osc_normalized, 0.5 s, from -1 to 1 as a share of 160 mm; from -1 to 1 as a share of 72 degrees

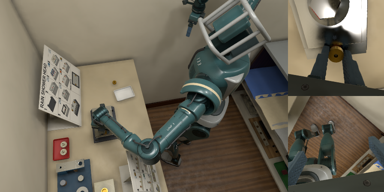R 249 -251 347, 0 0 -100, 0 -100 0, 110. L 423 451 81, 0 -1 -100, -94 -34 0, 25. Base. Camera 90 779 1195, 19 -48 -85, -89 -46 6

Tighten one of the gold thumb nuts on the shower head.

[0.000, 0.000, 0.000, 0.000, 0.000, 0.000, -1.00, -0.002, -0.001, -0.001, 0.012, -0.006, -0.799, 0.69, 0.000, 0.000, 0.000]
